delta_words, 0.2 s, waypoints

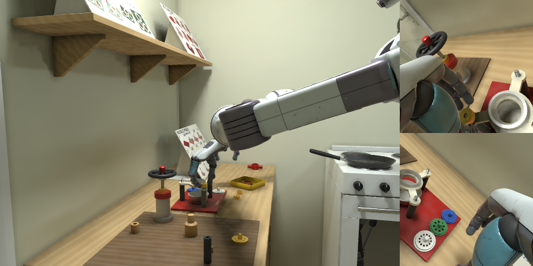R 120 292 1510, 0 100 0, -100 0 -1, 38, tips 22 18 153, 21 98 155, 8 54 93. L 13 341 1253, -1 100 -1, 82 1 57, 35, tips 21 -30 154, 34 -85 155, 9 -86 155. Base. Camera 457, 0 12 99, 100 1 0

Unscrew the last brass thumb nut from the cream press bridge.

R up 1 near 1 ccw 1 open 1t500501500i500499500m500500500 L near 2 cw 20 close 1t500500500i500500500m500500500 B500500500
